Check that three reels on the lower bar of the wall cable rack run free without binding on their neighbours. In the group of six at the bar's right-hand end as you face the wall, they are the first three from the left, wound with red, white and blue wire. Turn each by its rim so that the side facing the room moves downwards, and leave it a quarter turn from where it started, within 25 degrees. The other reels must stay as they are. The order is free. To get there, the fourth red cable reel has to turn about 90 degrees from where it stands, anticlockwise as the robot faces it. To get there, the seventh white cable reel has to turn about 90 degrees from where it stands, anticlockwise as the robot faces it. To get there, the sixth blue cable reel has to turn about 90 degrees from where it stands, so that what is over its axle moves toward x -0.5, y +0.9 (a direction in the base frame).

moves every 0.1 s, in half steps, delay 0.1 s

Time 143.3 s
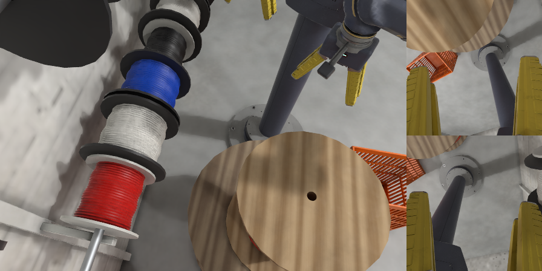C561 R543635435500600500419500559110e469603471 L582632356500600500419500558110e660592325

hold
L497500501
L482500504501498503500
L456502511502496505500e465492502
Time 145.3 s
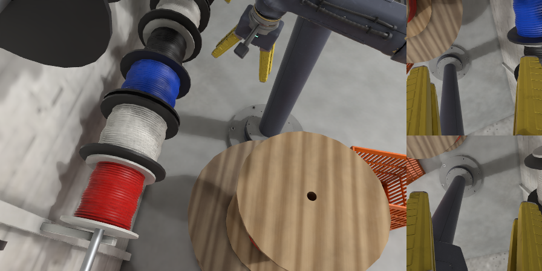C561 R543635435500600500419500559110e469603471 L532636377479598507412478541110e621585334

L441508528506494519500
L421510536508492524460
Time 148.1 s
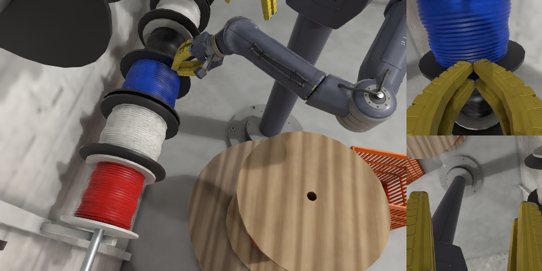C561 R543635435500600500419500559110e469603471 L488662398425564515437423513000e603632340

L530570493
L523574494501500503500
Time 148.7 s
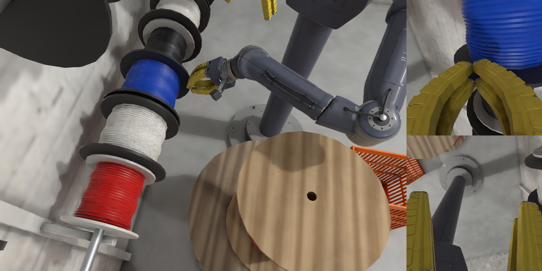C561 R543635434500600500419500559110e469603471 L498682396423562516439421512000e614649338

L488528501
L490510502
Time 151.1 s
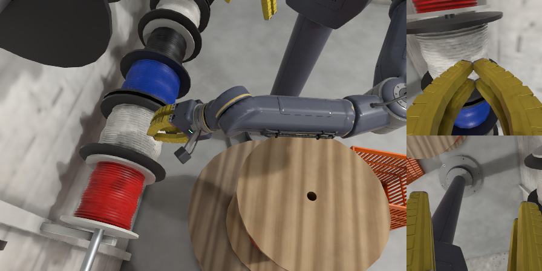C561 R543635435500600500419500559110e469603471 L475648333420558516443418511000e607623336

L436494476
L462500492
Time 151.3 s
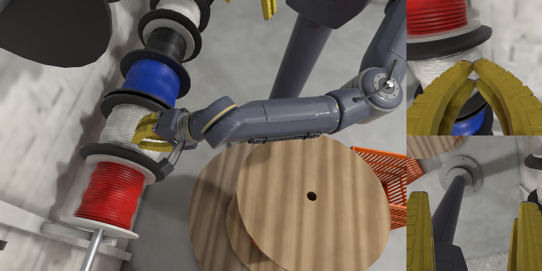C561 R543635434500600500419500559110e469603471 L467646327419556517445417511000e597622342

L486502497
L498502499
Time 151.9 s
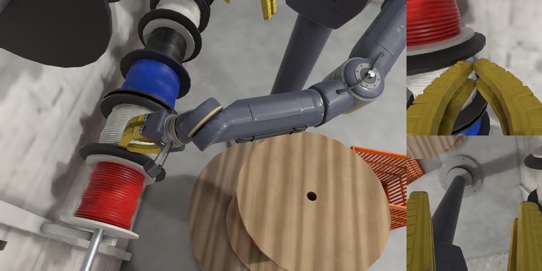C561 R543635435500600500419500559110e469603471 L462646326419556516445417511000e590621346

L492524503
L489530503
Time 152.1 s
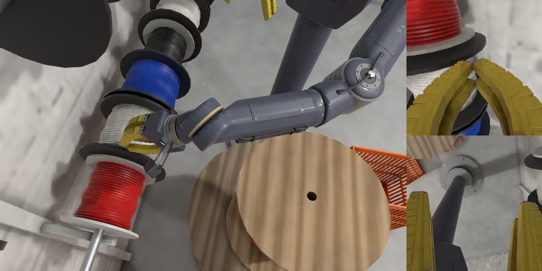C561 R543635435500600500419500559110e469603471 L462646326419556516445417511000e590621346

L493528501
L508522497
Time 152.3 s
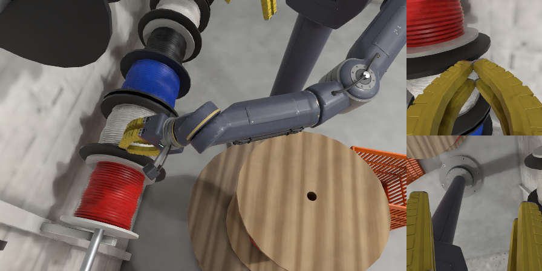C561 R543635435500600500419500559110e469603471 L461650326419556516445417511000e589623348

L526528493
L543540491501500498500
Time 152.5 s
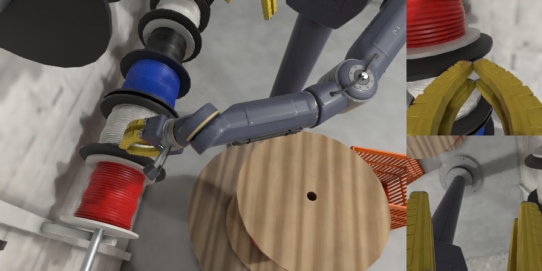C561 R543635435500600500419500559110e469603471 L461651326419556516445417511000e590624347

L551550488500500496500
L549558487500500496500
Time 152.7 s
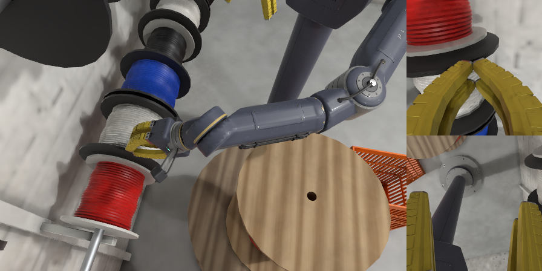C561 R543635435500600500419500559110e469603471 L466653325419556515445417511000e595626344

L544562489500500496500
L539566489
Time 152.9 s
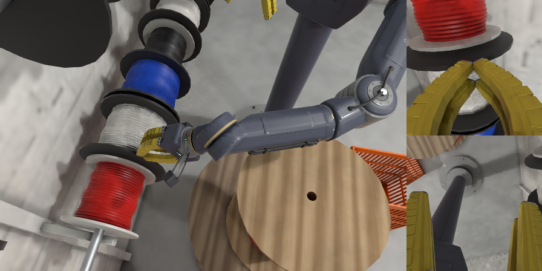C561 R543635435500600500419500559110e469603471 L471658324420558515444418511000e601629340

L536564491499502497500
L531568491
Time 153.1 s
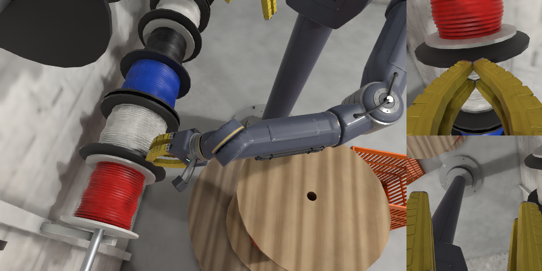C561 R543635435500600500419500559110e469603471 L475664323420558515443419511000e606632338

L523574494500500496500
L516578495501500494500
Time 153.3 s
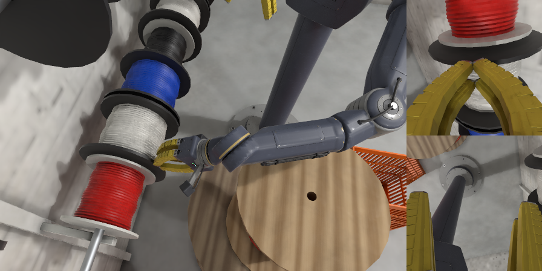C561 R543635435500600500419500559110e469603471 L479670323421559515442419512000e609636337

L506578496
L498568499
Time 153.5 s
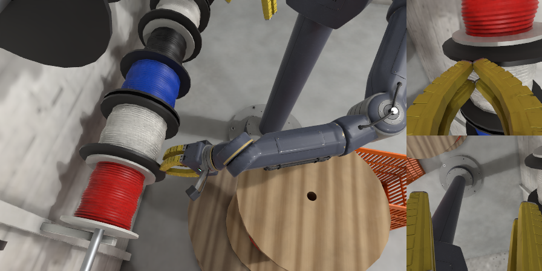C561 R543635435500600500419500559110e469603471 L482678322421560515441420512000e612640337

L491552500499500497500
L491526500499500497500
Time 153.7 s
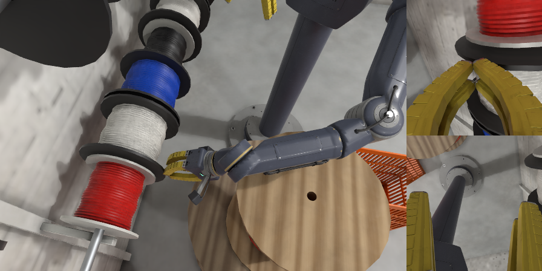C561 R543635435500600500419500559110e469603471 L483685322422561515440420511000e612644338

L491510500
hold
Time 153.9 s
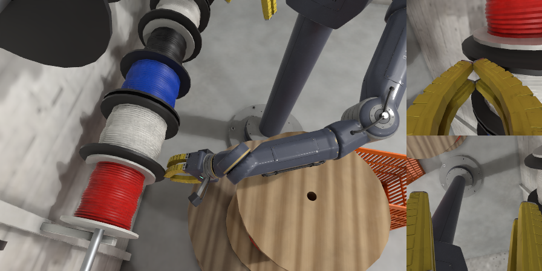C561 R543635435500600500419500559110e469603471 L483689322422561515440421512000e611645339

hold
L526496493498500495500
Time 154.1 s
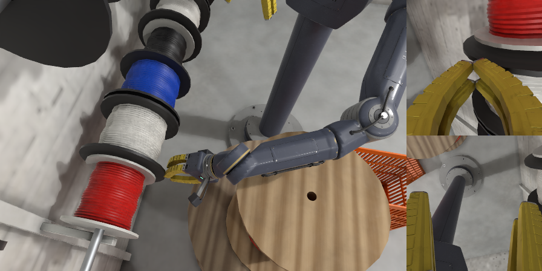C561 R543635435500600500419500559110e469603471 L483689322423562515440421512000e611645339

L555488485498500490500
L557464482496500495500
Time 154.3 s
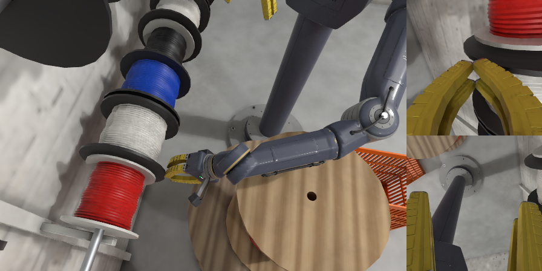C561 R543635435500600500419500559110e469603471 L484689322423563514439422512000e612644338

L531436487495500504500
L505414487495500509500
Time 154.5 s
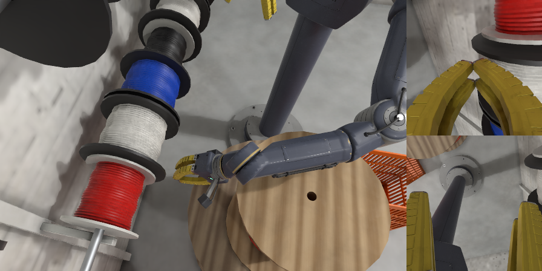C561 R543635435500600500419500559110e469603471 L491686320425564513437424513000e619642334

L489404481495498511500
L473404479495498511500
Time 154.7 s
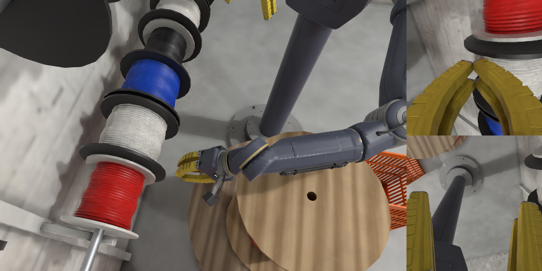C561 R543635435500600500419500559110e469603471 L492677319423562512439422514000e621638332

L458408481495498511500
L443414484494498512500
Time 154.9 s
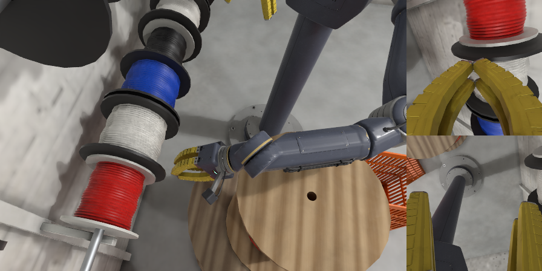C561 R543635434500600500419500559110e469603471 L490667316420559510442420515000e620634332

L433422486494496512500
L422436489494496512500
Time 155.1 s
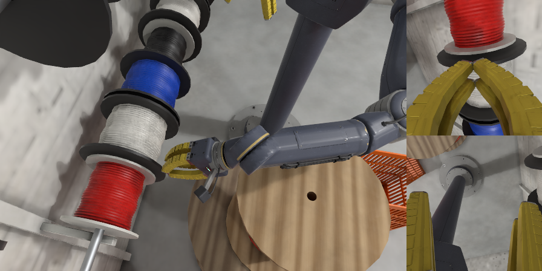C561 R543635435500600500419500559110e469603471 L484658314418556508446418517000e616630333

L415444495494496512500
L421466500495496511500
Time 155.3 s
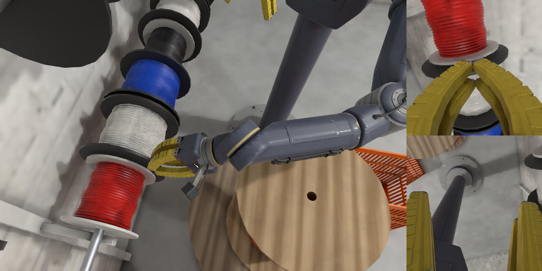C561 R543635435500600500419500559110e469603471 L476651313415553506449416518000e608627336

L437482504495498509500
L464494504496498507500
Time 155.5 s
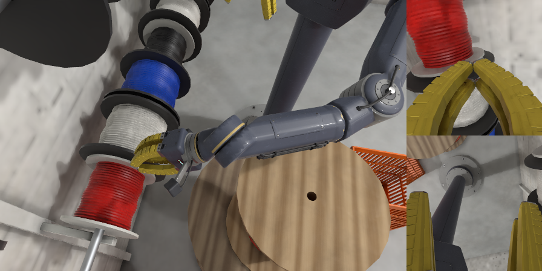C561 R543635435500600500419500559110e469603471 L468647313413550505452414519000e599625341

hold
L499502497
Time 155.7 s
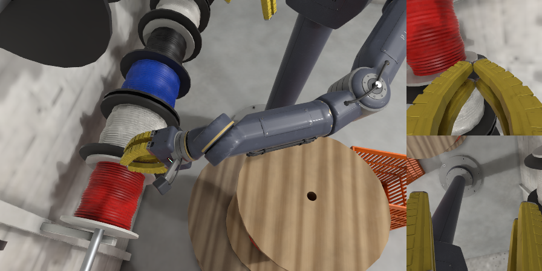C561 R543635435500600500419500559110e469603471 L463646313412548504454413520000e595625344

hold
hold
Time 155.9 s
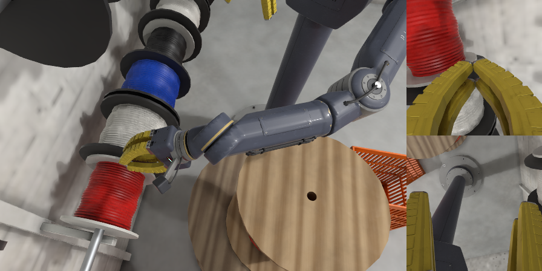C561 R543635434500600500419500559110e469603471 L463646313412547503454413520000e595625343

L486532502
L472564501
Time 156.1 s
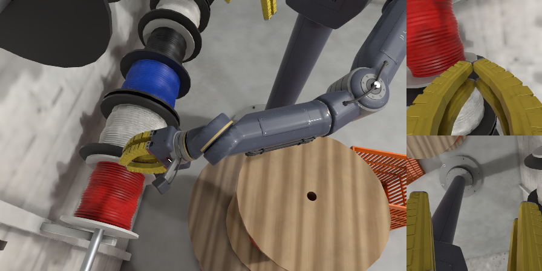C561 R543635435500600500419500559110e469603471 L463646313412547503454413520000e595625344

L470566505
L484542501
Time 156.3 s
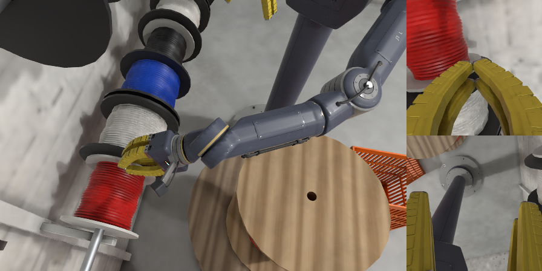C561 R543635435500600500419500559110e469603471 L460652313412547503454413520000e591628347

L504524497501496498500
L517530493502494496500
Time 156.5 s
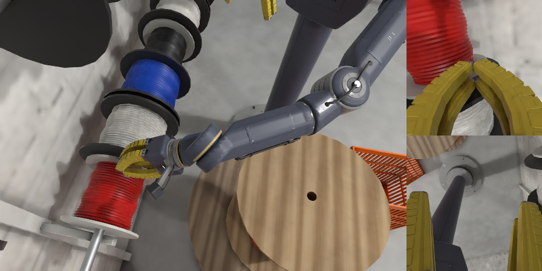C561 R543635435500600500419500559110e469603471 L459656314412547503455413520000e588630349

L530540490504492497500
L535550489504492497500
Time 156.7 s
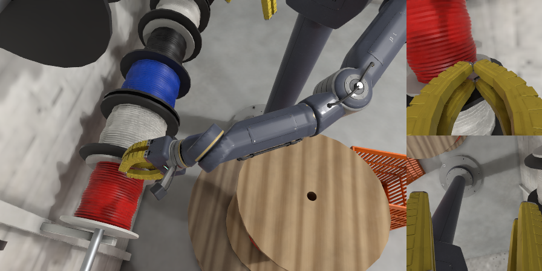C561 R543635435500600500419500559110e469603471 L460657313412548502453413518000e591631347

L534556491506492496500
L530558490506492496500
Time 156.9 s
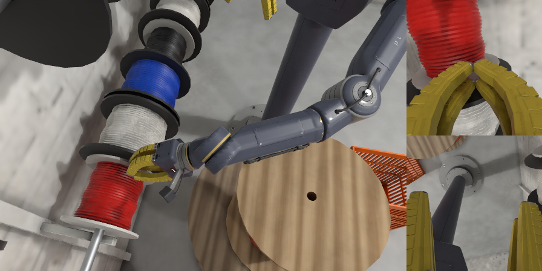C561 R543635435500600500419500559110e469603471 L465661312413548501452413515000e596633344

L526558493506494496500
L522558496506494496500
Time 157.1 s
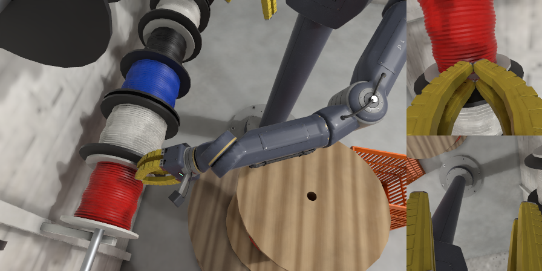C561 R543635435500600500419500559110e469603471 L468666311413550500450414511000e600636342

L520558497509496496500
L515562497510496494500
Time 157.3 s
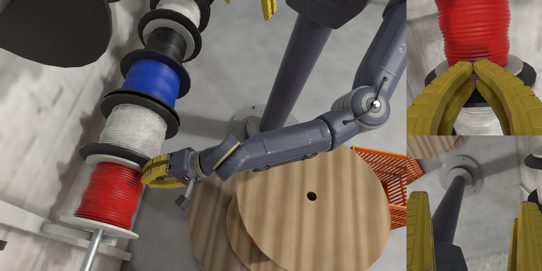C561 R543635435500600500419500559110e469603471 L471671311414551499449414508000e603639341

L507564499510498494500
L503566499509498496500
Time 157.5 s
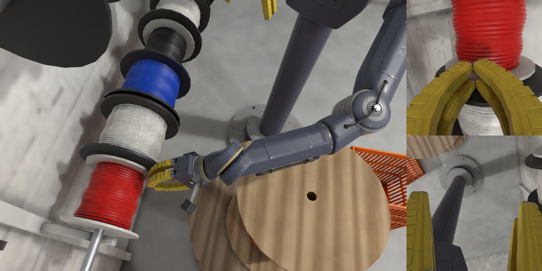C561 R543635435500600500419500559110e469603471 L474677310415552501448415504000e604641341

L495558502509498496500
L490544502506498496500
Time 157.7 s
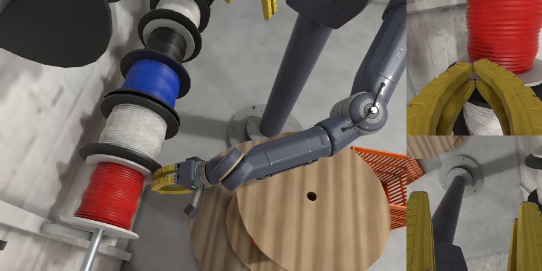C561 R543635435500600500419500559110e469603471 L475683310415553503447415501000e604645342

L488522501
hold
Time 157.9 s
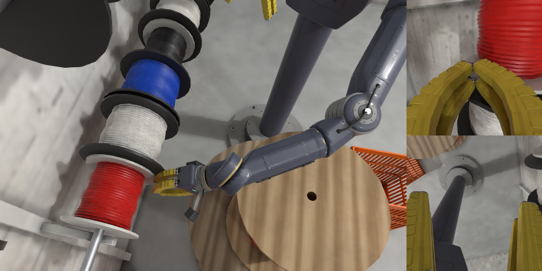C561 R543635435500600500419500559110e469603471 L475688310416554505446416498000e602647344

hold
hold
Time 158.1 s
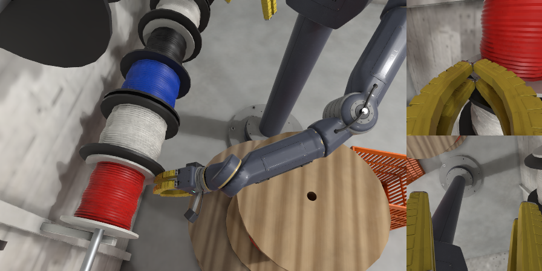C561 R543635435500600500419500559110e469603471 L475689310416554505446416498000e602648345

L533496492499498493500
L574492484497498487500
